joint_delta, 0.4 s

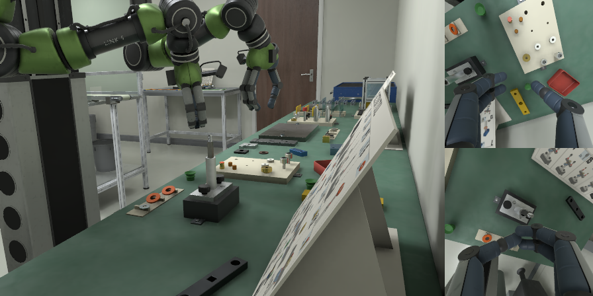R joints -35 -8 115 26 -98 97, 357 -6 179, 22 -14 -97, 50 -83 23, 0, tips 0 -5 129, 12 4 130, -12 6 130. L joints -14 -5 116 -39 -96 -115, 443 199 212, 0 0 -100, 50 87 0, 40, tips 0 29 145, 12 -28 146, -12 -28 146. Torso joints 844. Base. Camera 711 -693 313, -39 89 -23, 92 39 -3

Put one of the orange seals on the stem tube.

R395377526378645184534t500478501i500521500m500519501 L500501498500500500501i500500500m500500500 B500500500
